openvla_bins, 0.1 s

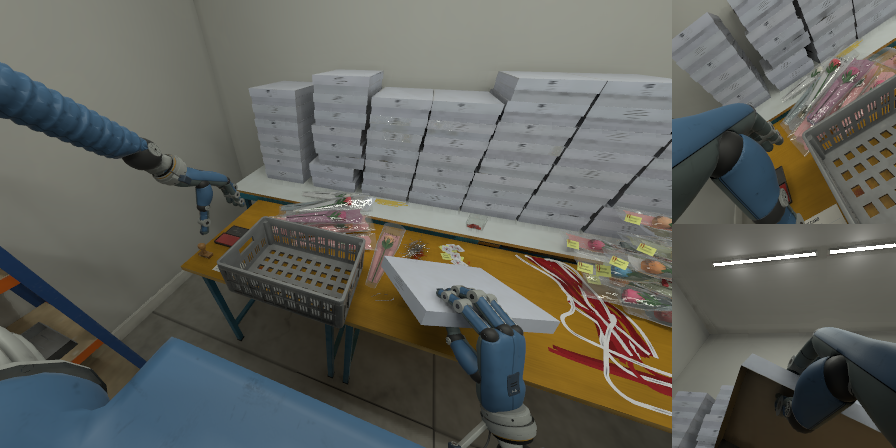R 273 192 562, -28 -53 80, 19 -85 -50, 0, tips 29 69 194, 37 90 199, 8 89 198, -21 88 193. L -426 -37 843, 0 79 61, -33 58 -75, 154, tips 26 17 196, 37 -167 198, 7 -168 200, -22 -169 194. Camera 1506, 0 -79 -62

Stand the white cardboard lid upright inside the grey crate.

123 110 123 122 117 130 0 128 128 128 128 128 128 128 128 128 128 128 128 128 128 128 128 128 128 255 128 128 128 128 128 128 128 128 128 128 128 128
